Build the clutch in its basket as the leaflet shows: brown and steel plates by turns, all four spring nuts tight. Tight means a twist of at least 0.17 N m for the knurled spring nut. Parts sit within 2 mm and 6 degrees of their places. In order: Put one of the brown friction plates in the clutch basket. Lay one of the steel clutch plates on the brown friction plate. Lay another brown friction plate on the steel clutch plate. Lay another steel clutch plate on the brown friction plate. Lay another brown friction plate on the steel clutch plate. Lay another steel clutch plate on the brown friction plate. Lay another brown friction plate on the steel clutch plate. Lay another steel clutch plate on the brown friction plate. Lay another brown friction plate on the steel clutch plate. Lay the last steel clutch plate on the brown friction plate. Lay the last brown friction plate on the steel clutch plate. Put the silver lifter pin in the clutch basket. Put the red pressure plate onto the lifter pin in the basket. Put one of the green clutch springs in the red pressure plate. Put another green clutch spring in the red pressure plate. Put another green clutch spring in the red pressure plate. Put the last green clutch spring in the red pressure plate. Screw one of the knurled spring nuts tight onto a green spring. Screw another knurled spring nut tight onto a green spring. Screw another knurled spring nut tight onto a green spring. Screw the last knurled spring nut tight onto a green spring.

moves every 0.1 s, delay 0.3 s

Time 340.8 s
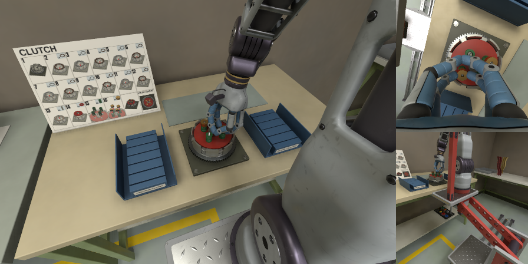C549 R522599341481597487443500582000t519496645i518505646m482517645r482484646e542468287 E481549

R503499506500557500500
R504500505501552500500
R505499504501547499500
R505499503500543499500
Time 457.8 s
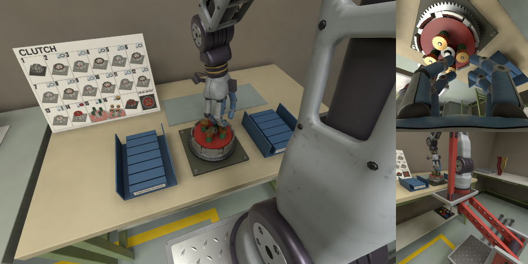C549 R525597352520597490547500588026t518479646i518521647m482520646r482480647e535470295 E481549

R497500507500438500500
R496499506500441500500
R496500504500446500500
R496500503500450500500
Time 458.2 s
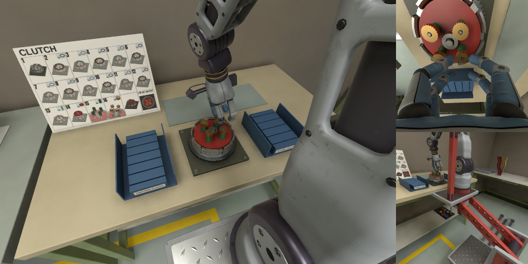C549 R525598356520598508461500592026t518479646i518521647m482520646r482480647e536469289 E481549

R495500502500454500500
R495500501500457500500
R495500500500459500500
R496500500500460500500
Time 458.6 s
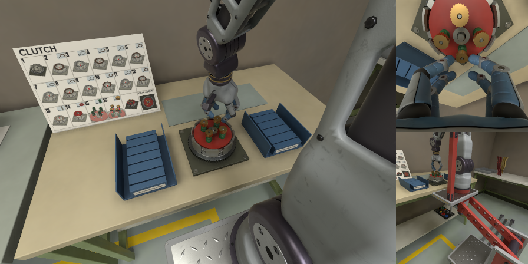C549 R523597358509598520408500539026t518479646i518521647m482520646r482480647e539468284 E481549

R496500499500459500500
R496500499500459500500
R496501498500458500500
R496502497500458500500
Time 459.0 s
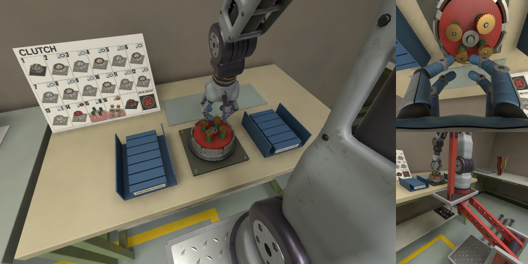C549 R521597358496598522402500482026t518479646i518521647m482520646r482480647e540467282 E481549

R496502497500458500500t500501500i500498500m500498500r500502500
R496502497500459500500t500504500i500495500m500495500r500505500
R498503496500464500500t500504500
R499502497500478500500t500504500i500495500m500495500r500505500
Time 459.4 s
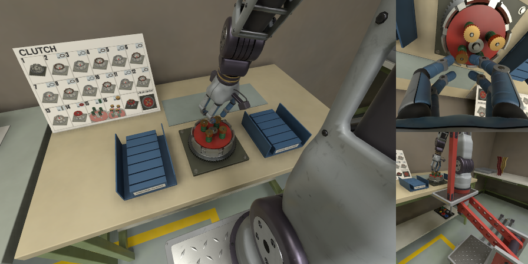C549 R519598357484598515432500427026t518479646i518521647m482520646r482480647e541468285 E481549

R499501499500491500500t500507497i500488496m500490496r500511496
Rt500521490i500470484m500472485r500528485
Rt500532481i500456470m500461472r500540472
Rt500530483i500459473m500470479r500530479
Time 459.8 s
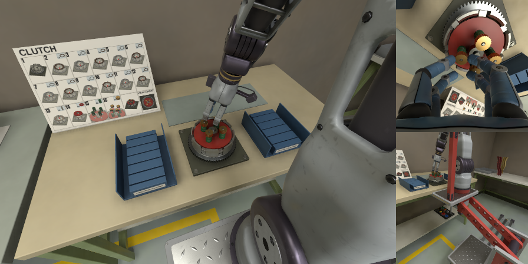C549 R518599356479598508466500406021t518481647i518518647m482516646r482484647e541468288 E481549

R501500501500509500500t500530485i500459475m500472482r500528482
R502499502500523500500t500529485r500528482
R503499503500535500500i500459474m500472482r500528481
R503500503500540500500r500528481
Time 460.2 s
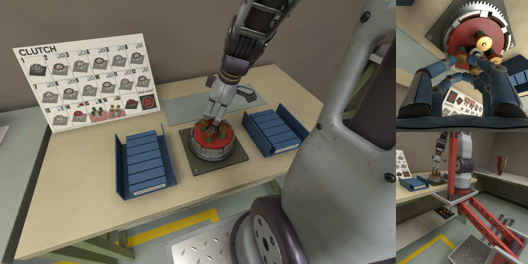C549 R517599356479598507467500406017t518483645i518516646m482505641r482495641e541468288 E481549

R503500503500542500500t500528485i500460475m500473482r500527482
R504500502500542500500
R504500501500541500500t500527486i500461476m500474483r500526483
R504500501500540500500
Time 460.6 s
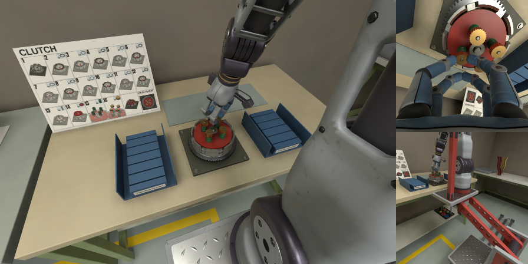C549 R518599357484598515432500427017t518483646i518516646m482505642r482495642e541468285 E481549

R505500501500540500500
R505500500500540500500
R505500499500541500500
R505500498500543500500
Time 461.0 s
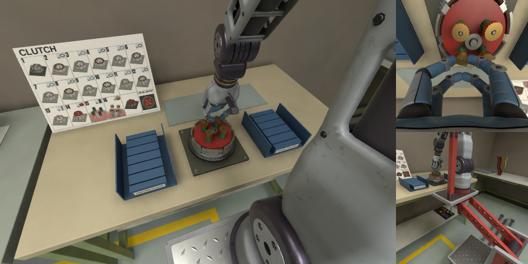C549 R520599358496597522402500482017t518483645i518516646m482505642r482495642e540468284 E481549

R505500497500546500500i500461477m500475484r500526484
R505500496499549500500
R504500495499555500500
R504501494500560500500
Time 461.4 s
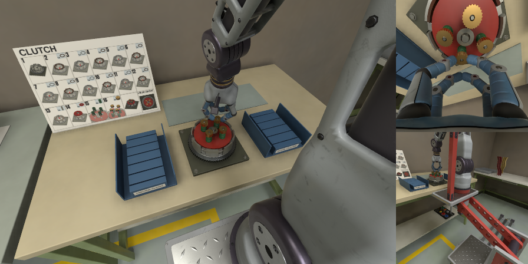C549 R523599358508597521408499538017t518483645i518516646m482505642r482495642e538468285 E481549

R503501493500563500500t501526487i500462478m500475485r500525484
R502501493500563500500
R500500493499564500500
R499500493499564500500m500476485
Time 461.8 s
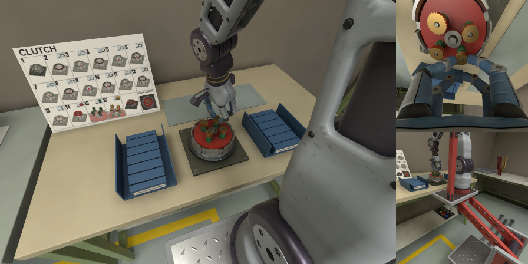C549 R525599356520597509461499592017t518484645i518517646m482505642r482495642e535469290 E481549

R497500493500564500500t500525488r500524485
R496500494500563500500
R495500495500563500500i499463479
R494500496500563500500
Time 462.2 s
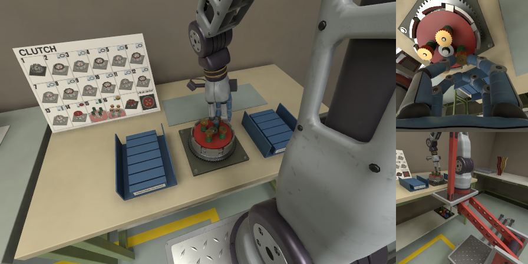C549 R525599353520598490546500589017t518483646i518516646m482505642r482495642e535471296 E481549

R493500498500563500500
R493500500500563500500
R493500501500563500500i499464480m500477486r500523486
R493500503500563500500
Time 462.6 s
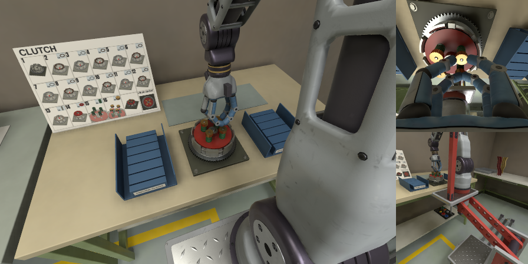C549 R523599351507598479595500531017t518483646i518516646m482505642r482495642e536472299 E481549

R494500504500563500500
R496499505500562500500t500521491i500469484m500480489r500520489
R497499505500555500500t500509497i500486495m500491496r500509496
R499500504500544500500t500500499i500500501m500499500r500501500
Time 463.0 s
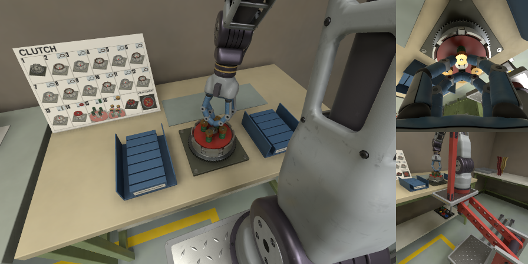C549 R519599351487598482578499438017t518483646i518516646m482505642r482495642e540471296 E481549

R500499501500516500500t500500499i500501500m500501500r500500499
R501498498500485500500t500500499r500500499
R502497496500459500500t500501499i500501499m500500499r500500499
R503496495500445500500t500499500i500502500m500501500r500498500
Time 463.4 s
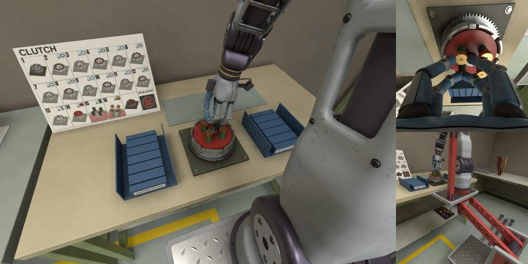C549 R518599353478598495520499402020t518481646i518517647m482506643r482494643e541469292 E481549

R504497495500439500500i500502500m500501500
R506499496500437500500m500502500r500498500
R507501497500437500500m500508502r500492502
R507501498500437500500m500510503r500490503
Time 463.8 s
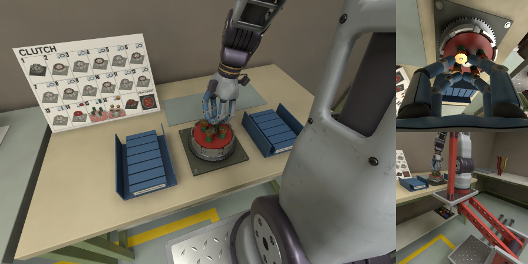C549 R519598352485598484571500429023t518480646i518519646m482508643r482492643e540470295 E481549

R506500500500437500500m500510503r500491503
R506500501500437500500t500500501r500494502
R505501503500437500500m500504501
R505500504500437500500r500498501
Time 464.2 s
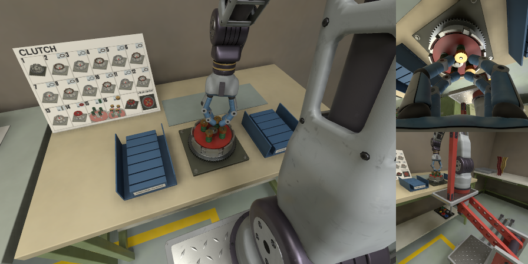C549 R522598350502598478600500509025t518480646i518520647m482515645r482484645e537471298 E481549

R504500506500437500500
R504500507500437500500
R502500507500437500500r500499500
R500500507500437500500
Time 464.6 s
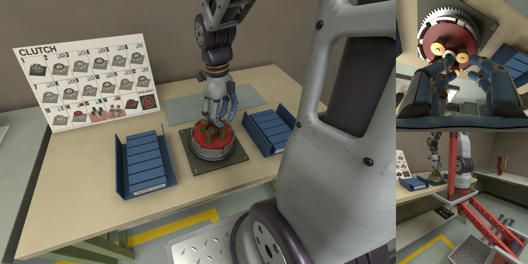C549 R525598352518598488556500583025t518479647i518520647m482520646r482480646e535470295 E481549

R498499507500437500500
R497500506500438500500
R496499505501441500500
R496500504501446500500
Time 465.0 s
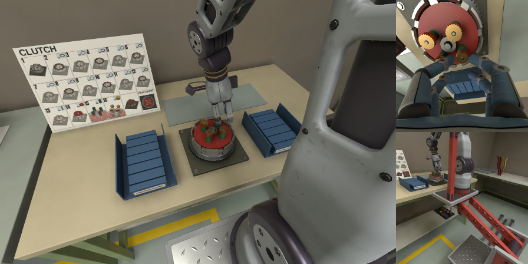C549 R525598355521598506472500596025t518480647i518520647m482520646r482479647e536469289 E481549

R496500503500450500500
R496500502500454500500
R495500501500457500500
R495499501500459500500
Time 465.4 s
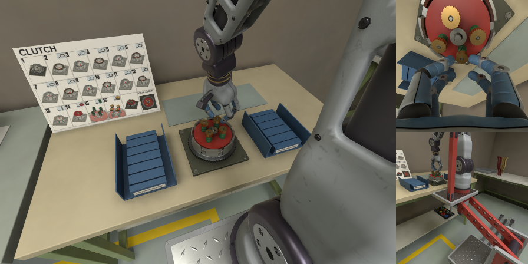C549 R523598358512597519416500554025t518480647i518520647m482520646r482479647e538468285 E481549

R495500500500460500500
R496500499500461500500
R496500499500460500500
R496501498500459500500
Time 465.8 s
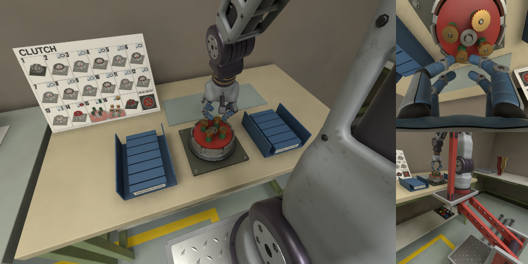C549 R521598358497598522401500489025t518480647i518520647m482520646r482479647e540467282 E481549

R496502497500458500500
R496503497500458500500t500502500i500498500m500499501r500502500
R496503497500459500500t500506500i500495500m500496500r500505500
R498503497500463500500t500501500
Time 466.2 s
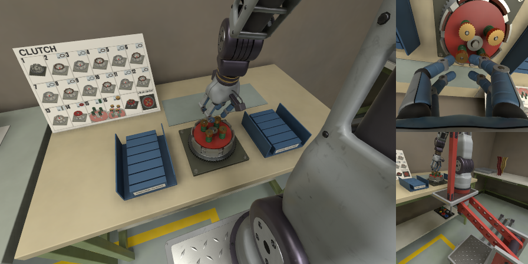C549 R519598358487598518417500444025t518480647i518520647m482520646r482479647e541467283 E481549

R499503497500476500500i500495500m500495500r500505500
Rt500509497i500489496m500490497r500509497
Rt501523490i500471485m500476488r500526486
Rt501533482i500459473m500463475r500538474
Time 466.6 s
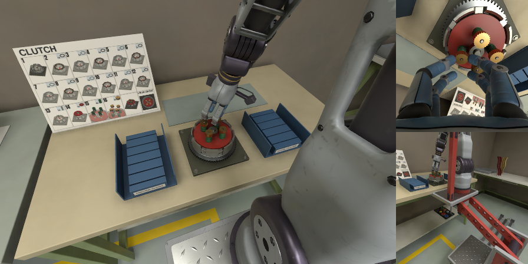C549 R518599356480598509459500409021t518481647i518518647m482518647r482483647e541468287 E481549

R500500500t500531484i500461476m500472481r500529481
R501500501500510500500t500534479i500456469m500469477r500531478
R502500503500529500500t500535479i500454467m500467476r500532477
R503500504500543500500t500535478i500454466m500467475r500532476
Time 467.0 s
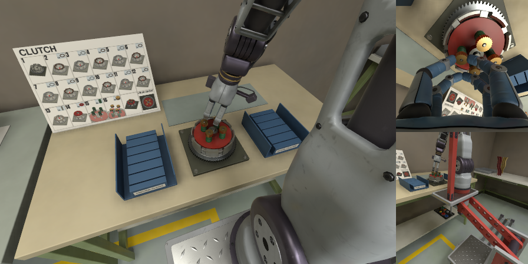C549 R517599356479598507467500406017t519483646i518516646m482505641r482495641e541468288 E481549

R504499503500545500500i500453466
R505499503500543500500
R505500502500541500500
R505500502500541500500
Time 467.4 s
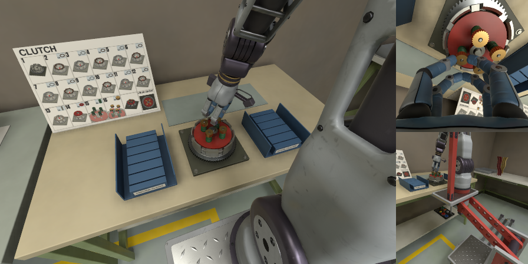C549 R518599357484598515432500427017t518484646i518516646m482505641r482496641e541468286 E481549

R505500501500540500500
R505499500500540500500
R505499500500541500500
R505499499500542499500
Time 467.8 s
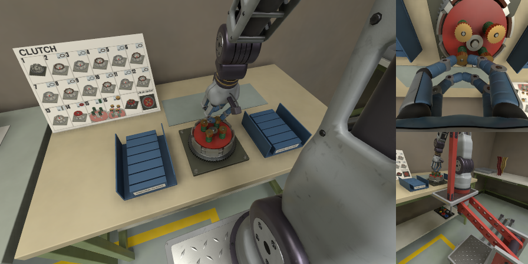C549 R520600358494597521403499475017t518484646i518517646m482505641r482496641e540468284 E481549

R505499499500544500500
R504499498500547500500
R504499497499551500500
R504499496499554500500
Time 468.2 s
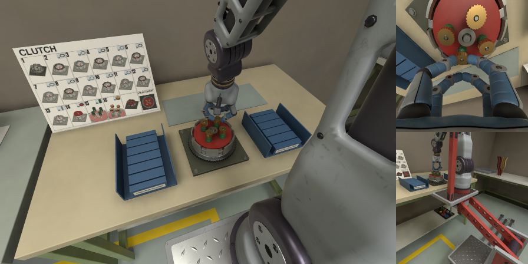C549 R522599358505597522403500524017t518484646i518517646m482505641r482496641e539468285 E481549

R503499495500557500500
R502499493500558500500
R501499493500554500500
R500499494500546500500t500532481m500468476
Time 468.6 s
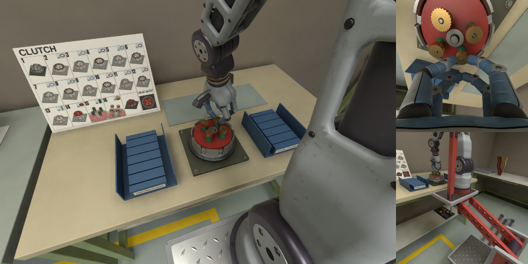C549 R525599357519598511449500586014t518485645i518515646m482504641r482496641e536469290 E481549

R500499495500540500500
R499500496500537500500
R499500496500536500500
R498500496500535500500
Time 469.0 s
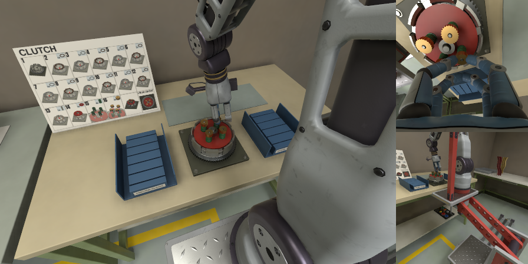C549 R525599354522597497516500599014t518485645i518515646m482505641r482496641e534470294 E481549

R498500497500536500500
R497500497500536501500
R497500497500536501500
R497500498500535500500
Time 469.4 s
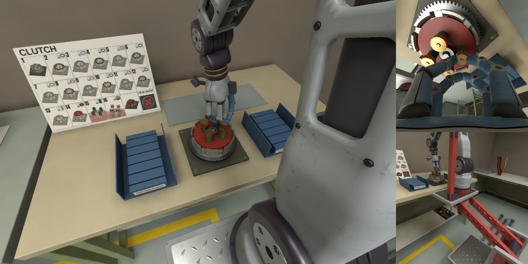C549 R525599352518597487562500578015t518485646i518516646m482505641r482496641e535471297 E481549

R496500498500535500500
R496500499500536500500t501535479m500467475
R496500499500536500500
R496500499500536500500
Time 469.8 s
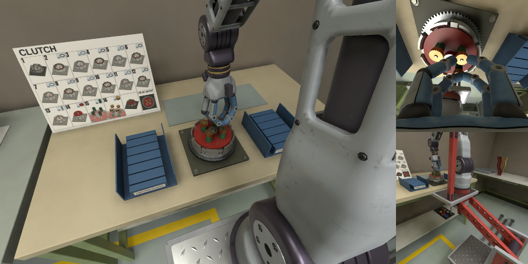C549 R523599351509598480592500539016t518484646i518516646m482505641r482496641e536472299 E481549

R496500499500532500500
R497500500500524500500
R498500500500516500500
R501500500500495500500
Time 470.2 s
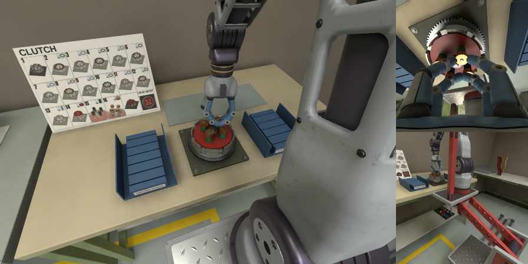C549 R521599350498598478600500491016t517484646i518516646m482505641r482496641e537471299 E481549

hold
hold
hold
hold
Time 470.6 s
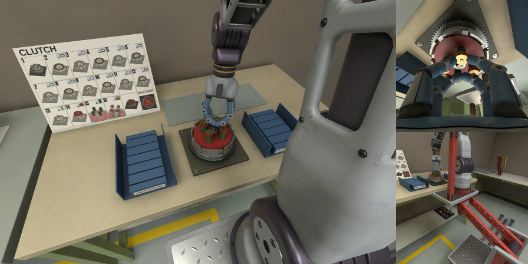C549 R520599351495598479598500478016t517484646i518516646m482505641r482496641e538471299 E481549

R500500500t501522489i500468483m500478487r500521487
Rt500504498i500494498m500496498r500504498
Rt500499500i500500501m500500501r500501500
Ri500501500m500500499r500500499
Rt500500499m500500499r500500499
Rt500500499i500500499m500500499r500500499
Rt500497500i500503499m500503500r500497500
Rt501495501i500505500m500510503r500490503
Rt501494501i500505500m500512503r500488504
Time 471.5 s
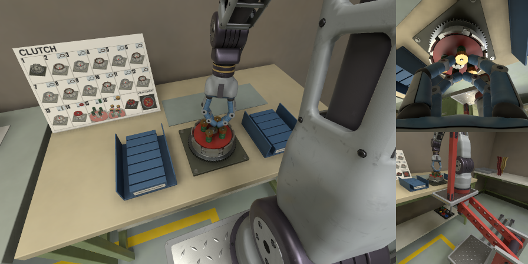C549 R521599350496598478599500483022t518481646i518519646m482508642r482493641e538471299 E481549

Rt501498500i500502500m500511503r500488504
R500497500m500510503r500492503
R500492499500499500500i500499500m500510503
R502483499501497500500t500498501i500503501m500512503r500494501
R506473499503494500500t500494500i500506500m500509500r500492500
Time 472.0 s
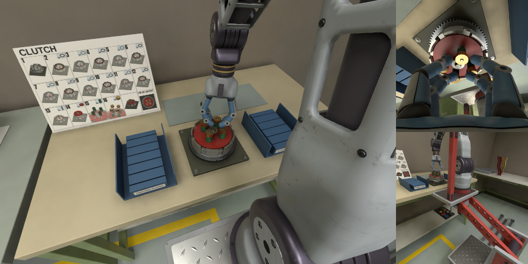C549 R521599350496598478599500483032t519476647i518523646m482515644r482481645e538471298 E481549

R512466498505491500500t500491500i500510500m500509500r500489500
R517462497506487501500t500489500i500511500m500509500r500488500
R521461497507484501500t500491500i500510500m500509500r500490500
R522460497507483500500m500506500
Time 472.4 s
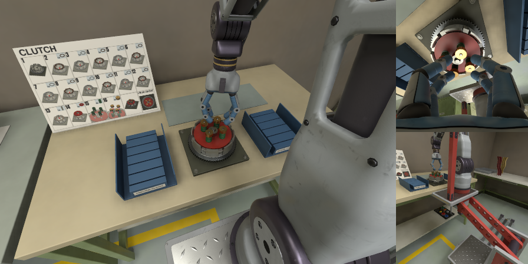C549 R522593350497598480599500487035t519474647i518525647m482527647r482475647e539470293 E481549

R521461497507484500500
R520461497507484500500
R519464498507485500500
R515471498506488500500
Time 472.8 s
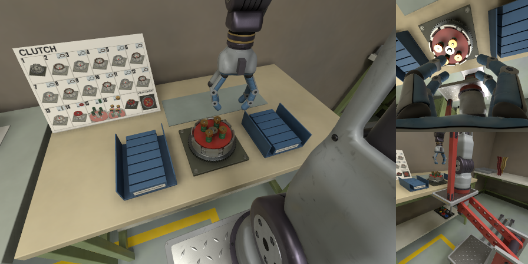C549 R530575349500600490599501511058t519463647i518537646m482537647r482463647e544466272 E481549

R510480499504492500500
R505490499
hold
hold
